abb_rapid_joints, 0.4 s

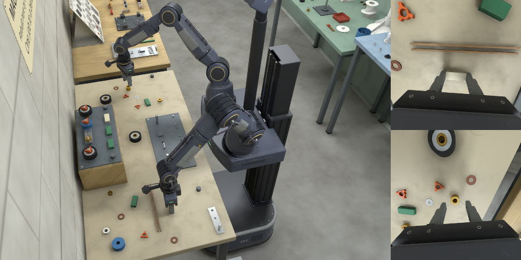R joints 19 35 -11 82 -14 55 -41, 487 -444 55, 0 0 -100, 34 -94 0, 47. L joints 14 31 -7 105 -24 40 -5, 429 351 16, 0 0 -100, -5 -100 0, 49. Torso joints 530. Camera 551 1184 1304, -18 -68 -71, -97 26 0
T_ROB_R: MoveAbsJ [18.9,35.3,-11.2,81.6,-13.6,54.7,-40.7], vmax, fine, tool0;
T_ROB_R: g_MoveTo 46.6;
T_ROB_L: MoveAbsJ [14.5,30.7,-7.2,104.8,-23.8,40.1,-5.5], vmax, fine, tool0;
T_ROB_L: g_MoveTo 49.2;
Set_torso [530.0];

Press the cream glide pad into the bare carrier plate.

T_ROB_L: MoveAbsJ [5.0,24.7,-8.2,115.2,-26.2,38.9,5.5], vmax, fine, tool0;
T_ROB_L: g_MoveTo 39.2;
